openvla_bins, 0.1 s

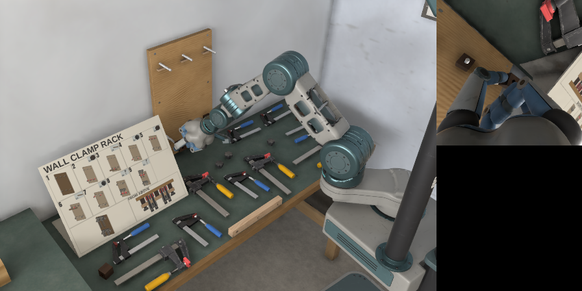R -124 -3 1622, -54 36 76, -68 34 -65, 24, tips 0 -17 156, -23 0 95, 0 26 163, 15 0 122. Base. Camera 1119, 0 -79 -61

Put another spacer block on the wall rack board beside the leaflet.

127 128 129 128 128 128 14 128 128 128 128 128 128 128 128 128 128 128 128 128 128 128
